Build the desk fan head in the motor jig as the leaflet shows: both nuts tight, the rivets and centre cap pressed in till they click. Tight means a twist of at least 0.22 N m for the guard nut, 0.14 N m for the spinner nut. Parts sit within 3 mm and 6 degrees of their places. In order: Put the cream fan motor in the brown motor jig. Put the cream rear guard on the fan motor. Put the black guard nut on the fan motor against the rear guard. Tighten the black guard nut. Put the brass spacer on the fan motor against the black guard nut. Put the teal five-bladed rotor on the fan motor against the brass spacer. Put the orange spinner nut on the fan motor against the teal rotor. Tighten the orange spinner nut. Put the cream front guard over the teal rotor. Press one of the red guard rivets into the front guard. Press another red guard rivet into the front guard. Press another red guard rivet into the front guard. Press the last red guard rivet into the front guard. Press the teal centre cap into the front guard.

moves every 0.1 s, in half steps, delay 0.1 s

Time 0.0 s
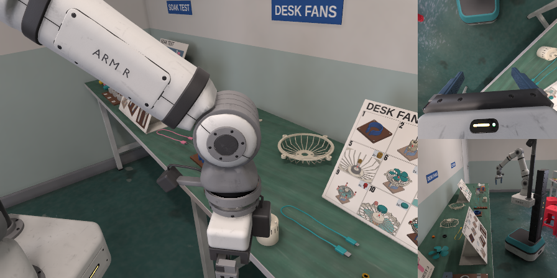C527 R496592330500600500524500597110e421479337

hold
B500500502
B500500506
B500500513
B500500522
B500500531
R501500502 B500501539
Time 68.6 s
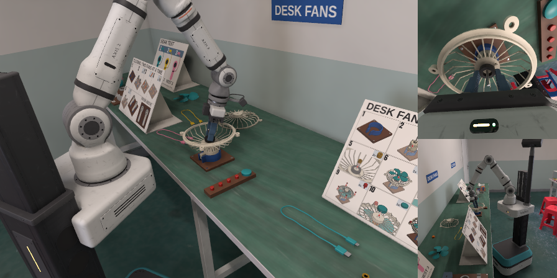C527 R483623499470595496511500401035e455491474

hold
hold
hold
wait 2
R500500500500500500514
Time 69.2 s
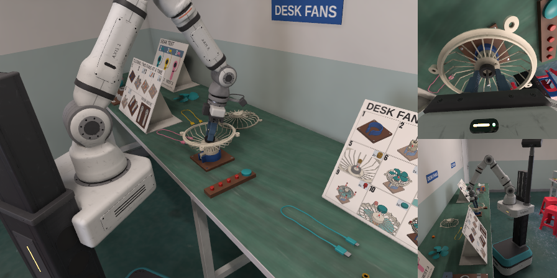C527 R483623499470595496511500401035e455491474

R500500500500500500513
hold
hold
hold
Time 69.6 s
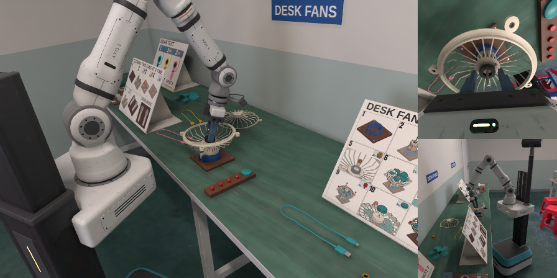C527 R483623499470595496511500401048e455491474

R501502502502500489500
R501504502503500478500
R500502500504500471500
R500502500504500469500
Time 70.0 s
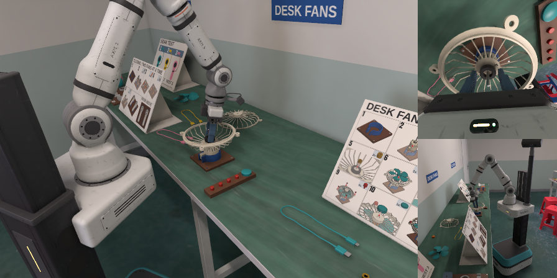C527 R483624499479598497511500401048e452490474

R502504499504500469500
R500502500503500471500
R502500499502500482500
hold
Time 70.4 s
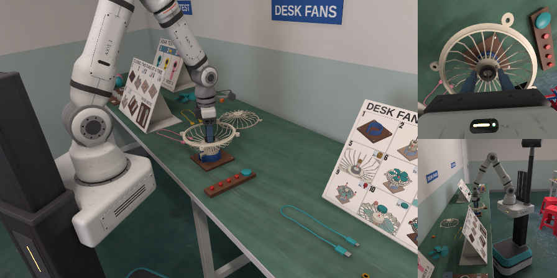C527 R484624499499600500511500401048e446486473

hold
R500500500500500500483
hold
hold
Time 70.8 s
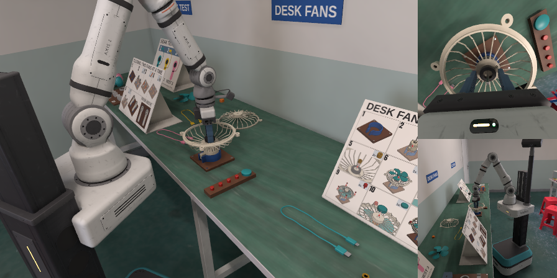C527 R484624499500600500512500401048e445485472

hold
hold
hold
hold
R500500500500500500494
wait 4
R500502500500544500500
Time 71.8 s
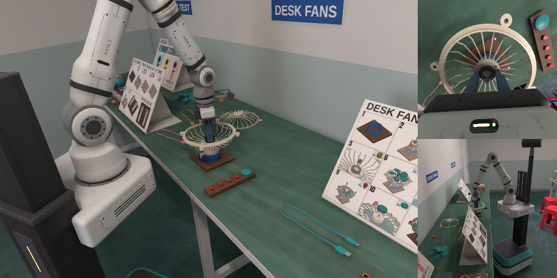C527 R484624499500600500512500401035e445485472

R498502501500588500500
R498502501500614500500
R498502501500616500500
R498502501500616500500
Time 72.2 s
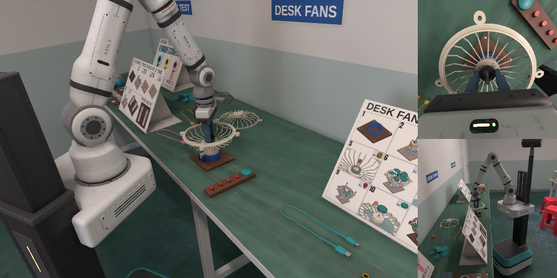C527 R484624499501600500465500406035e445485472

R498502501501616502500
R498502501501616502500
R498502501501616502500
R499502503500616500500
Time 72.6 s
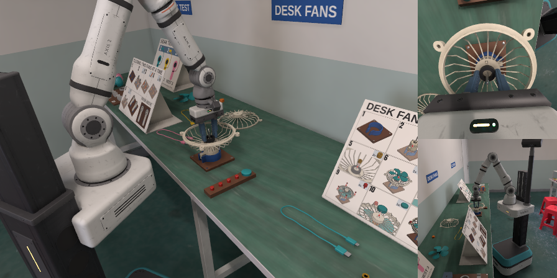C527 R484624499500600500408500460035e445485472

R501502502500616500500
R500502500501614502500
R500502500501614502500
R503502501500616500500
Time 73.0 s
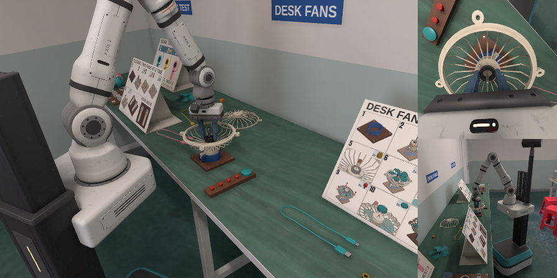C527 R483625499500600499407500537035e445485473

R503502501500616500500
R503502501500614500500
R502502499500614500500
R502502499500616500500
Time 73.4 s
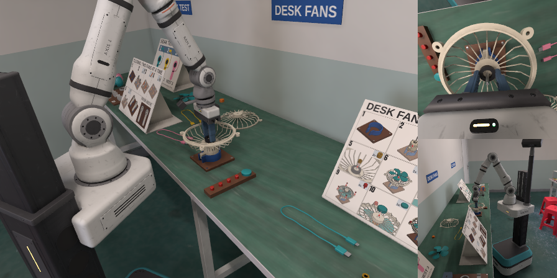C527 R483625499499600500461500592035e445486473

R501502497500616500500
R501504497500614500500
R500504500499614498500
R500504500499616498500
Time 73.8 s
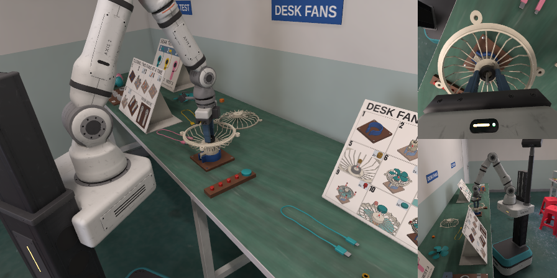C527 R483625499499600501539500592035e445486472

R499502498500616500500
R499502498500614500500
R500502500500614500500
R500502500500614500500
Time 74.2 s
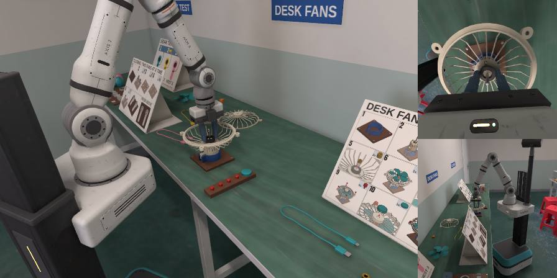C527 R484625500500600501593500537035e445486472

R501502502500616500500
R500502500500616500500
R498500501500608500514
R498500501500570500513
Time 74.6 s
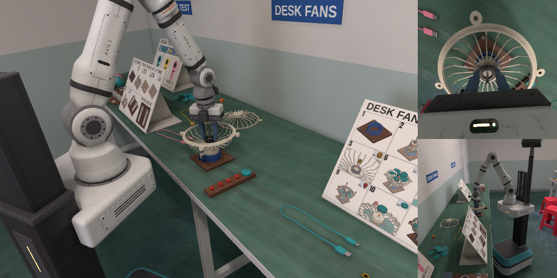C527 R484625499500600500591500459035e445486473

R498500501500530500500
hold
hold
hold
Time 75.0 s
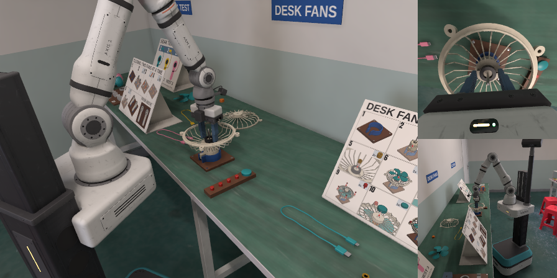C527 R484625499500600500574500433048e445486473

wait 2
R502500499500456500500
R502500499500414500500
R502500499500390500500
R500500500500388500500
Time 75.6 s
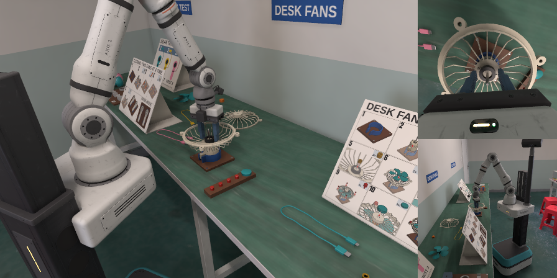C527 R484625499500600500590500456048e445486473

R500500500500388500500
R498500501500388500500
R498500501500388500500
R498500501500388500500
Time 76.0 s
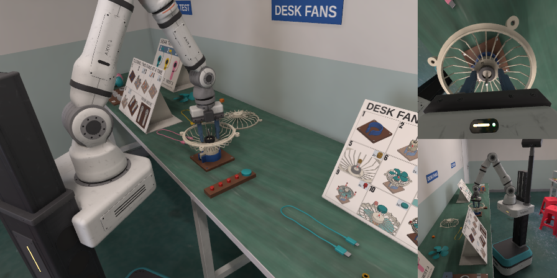C527 R484625500500600500595500531048e445486473

R500500500501388502500
R502500499501388502500
R502500499500388500500
R500500500500388500500
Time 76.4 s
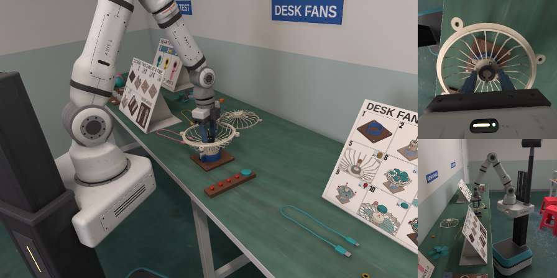C527 R483625500499600500546500589048e445486473

R500500500500388500500
R500500500500388500500
R500498500500388500500
R500498500500388500500
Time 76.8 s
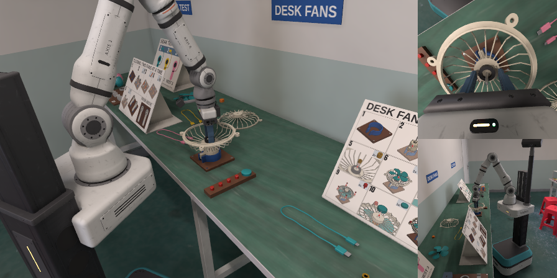C527 R483625499499600500471500596048e445486473

R500498500500388500500
R499498498500388500500
R499498498500388500500
R499500498500388500500
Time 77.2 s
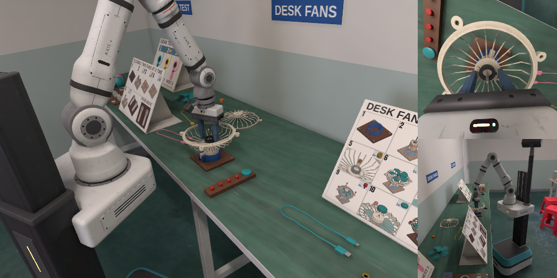C527 R483625499500600499412500547048e445486473

R500500500500388500500
R500500500500388500500
R502498499500388500500
R503498501500388500500
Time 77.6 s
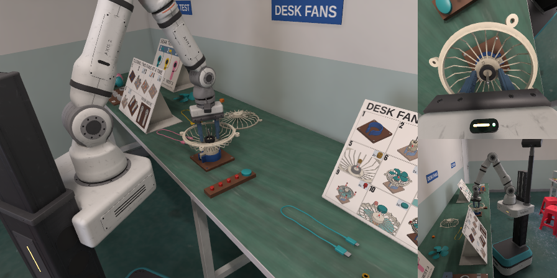C527 R483625499500600499404500472048e445486473

R503500501500388500500
R500502500500388500500
R502500499502388499500
R502500499502396499500
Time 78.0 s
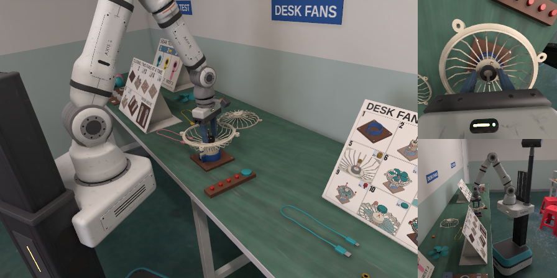C527 R484625499500600499451500413048e445486473

R502500499500432500500
R500500500
R500500500500494500500
R500498500500500500483
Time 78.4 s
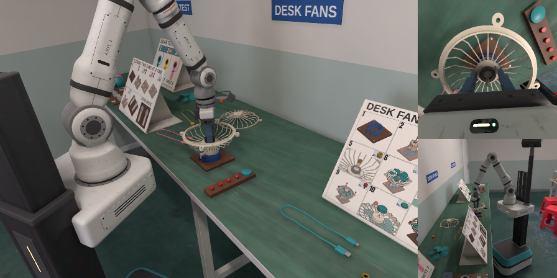C527 R484625499500600500499500400048e445486473

hold
hold
hold
hold
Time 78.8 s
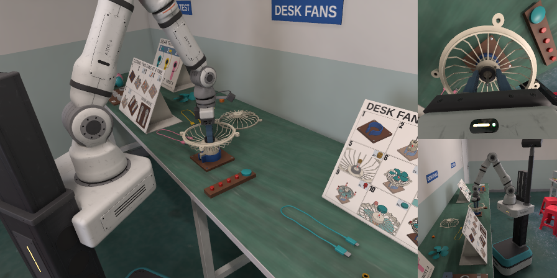C527 R484625499500600500499500400037e445486473

hold
R498500501500500500493
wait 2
R499500498500544500500
R499502496500586500500
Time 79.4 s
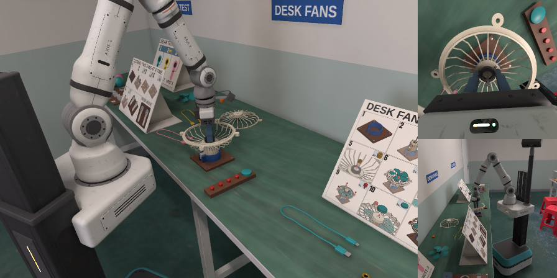C527 R484625499501600500499500400037e445486473

R499502496501610502500
R497500499500612500500
R497500499500612500500
R497500499500612500500
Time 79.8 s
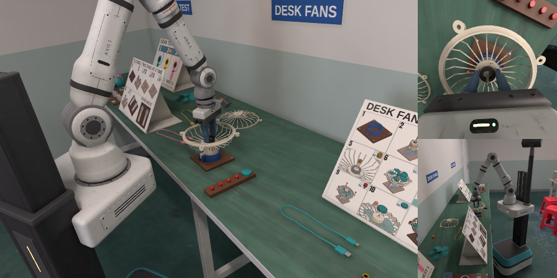C527 R484625498500600500437500422037e445486472

R497500499501612502500
R498500501501612502500
R497500503500612500500
R497500503500612500500
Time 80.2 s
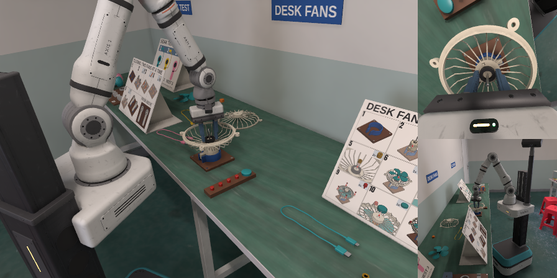C527 R483625498500600500401500488037e445485472

R497500503500612500500
R497500503501612502500
R499500504501612502500
R499500504503612501500
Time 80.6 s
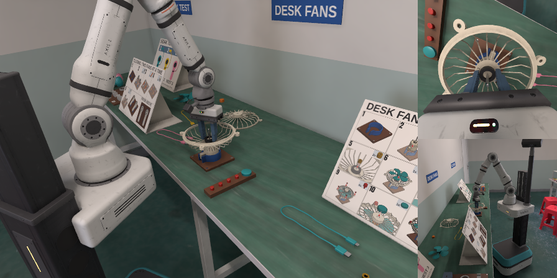C527 R483625499500600499421500561037e445485473

R499502504502612499500
R499502504502612499500
R499500504500612500500
R501500504500612500500
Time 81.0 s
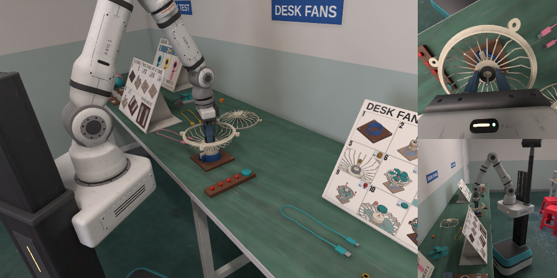C527 R482625499500600500486500599037e445486473

R501500502502612499500
R501500502502612499500
R501500502500612500500
R501500502501612502500
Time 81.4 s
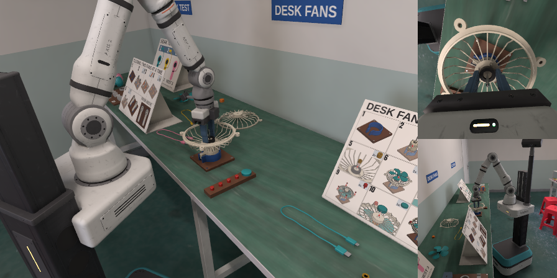C527 R483625500500600500559500581037e445486473

R503500501500612500500
R502500499500612500500
R502500499500612500500
R502500499500612500500
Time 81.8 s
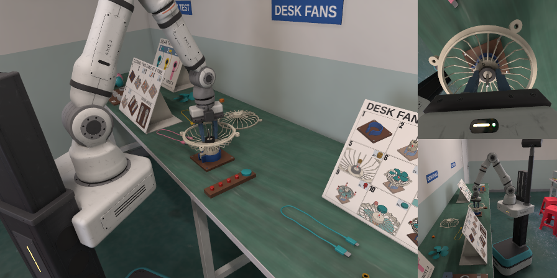C527 R483625500500600500599500516037e445486473

R502500499500612500500
R502500499500606500514
R500500500500570500511
R500500500500530500500
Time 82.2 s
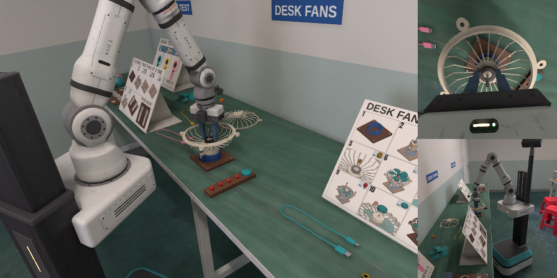C527 R484625500500600500583500444037e445486473

hold
hold
hold
R498498501500454500500
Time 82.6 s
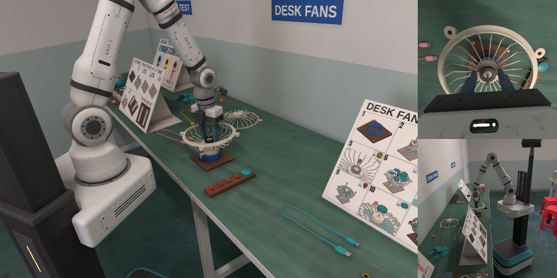C527 R484625500500600500574500433048e446486473

R497498499500406500500
R497500499500380500500
R500500500500380500500
R500500500500380500500
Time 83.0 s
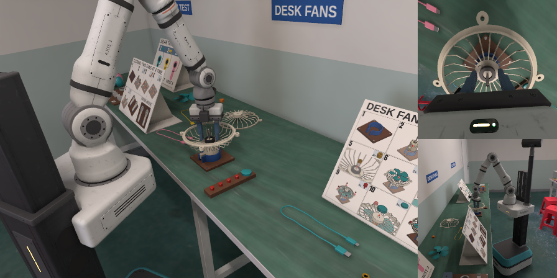C527 R484625500500600500599500488048e445486473

R500498500500380500500
R500498500500380500500
R500498500500380500500
R500500500501380502500
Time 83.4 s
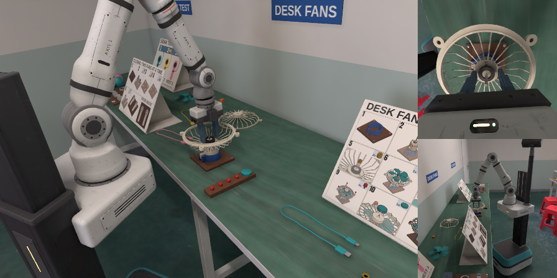C527 R484625500500600500576500565048e445486473

R499500498501380502500
R499500498500380500500
R499498498500380500500
R500498500500380500500
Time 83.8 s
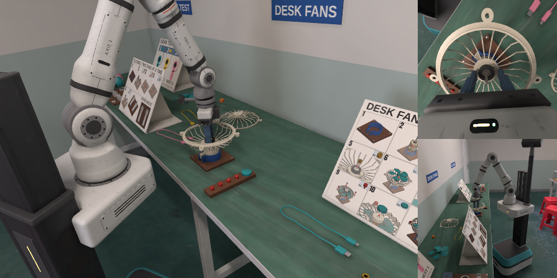C527 R483625500499600500503500600048e445486473

R502500499500380500500
R500500500500380500500
R498498501500380500500
R498498501500380500500
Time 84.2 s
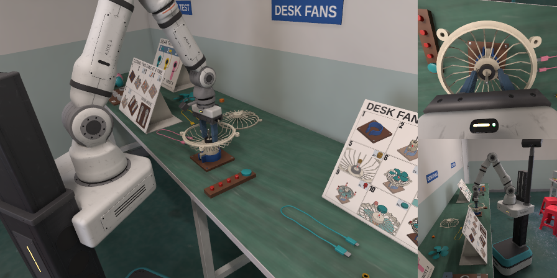C527 R483625500499600500428500570048e445486473

R500500500500380500500
R500500500500380500500
R500500500502380499500
R499500498502380499500
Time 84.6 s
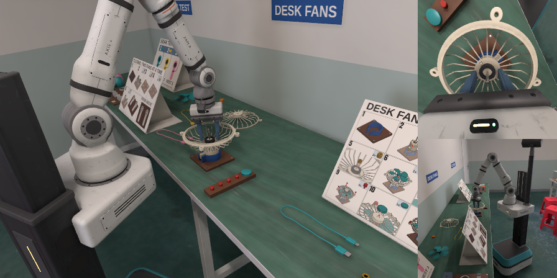C527 R483625499500600499400500494048e445486473

R499500498500380500500
R499500498500380500500
R500500500500380500500
R499500498500380500500
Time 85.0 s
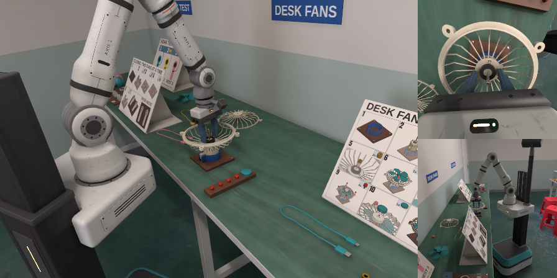C527 R483625499500600500437500422048e445486473

R500498500500386500500
R500498500500426500500
R500498500502468499500
hold
